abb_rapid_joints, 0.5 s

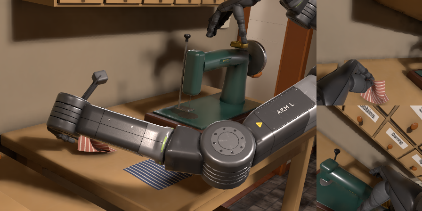R joints 112 17 -69 104 -110 108 -100, 473 1 272, 0 0 -100, 100 0 0, 96, tips 15 -12 123, 21 106 124, 4 106 125, -13 107 122, -28 104 102. L joints 39 59 -10 61 115 -68 -16, 554 467 62, 9 -76 -65, -99 1 -15, 0, tips 14 -43 124, 22 -50 126, 4 -48 126, -12 -47 122, -28 -49 109. Torso joints 190. Camera -182 1167 445, 58 -76 -29, -78 -62 10
T_ROB_R: MoveAbsJ [111.5,16.7,-69.3,104.2,-110.1,107.6,-99.8], vmax, fine, tool0;
T_ROB_R: g_MoveTo 96.0;
T_ROB_R: Set_thumb [14.9,-12.0,123.1];
T_ROB_R: Set_index [21.1,105.6,124.2];
T_ROB_R: Set_middle [3.9,106.3,125.3];
T_ROB_R: Set_ring [-12.6,106.7,121.6];
T_ROB_R: Set_little [-28.2,104.3,102.2];
T_ROB_L: MoveAbsJ [38.7,59.1,-9.6,60.6,114.9,-68.4,-16.1], vmax, fine, tool0;
T_ROB_L: g_MoveTo 0.0;
T_ROB_L: Set_thumb [14.4,-43.4,123.6];
T_ROB_L: Set_index [22.0,-50.3,125.6];
T_ROB_L: Set_middle [3.9,-48.3,126.2];
T_ROB_L: Set_ring [-12.2,-47.2,121.7];
T_ROB_L: Set_little [-27.8,-49.1,109.3];
Set_torso [190.2];

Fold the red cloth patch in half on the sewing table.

T_ROB_R: MoveAbsJ [111.5,16.7,-69.3,104.3,-110.1,107.6,-99.8], vmax, fine, tool0;
T_ROB_L: MoveAbsJ [40.4,55.9,-7.7,50.8,115.7,-69.6,-25.1], vmax, fine, tool0;
T_ROB_L: Set_thumb [17.1,-60.0,116.2];
T_ROB_L: Set_index [20.1,-39.8,121.1];
T_ROB_L: Set_middle [4.7,-41.6,122.2];
T_ROB_L: Set_ring [-12.2,-47.9,121.7];
T_ROB_L: Set_little [-27.7,-49.3,109.3];
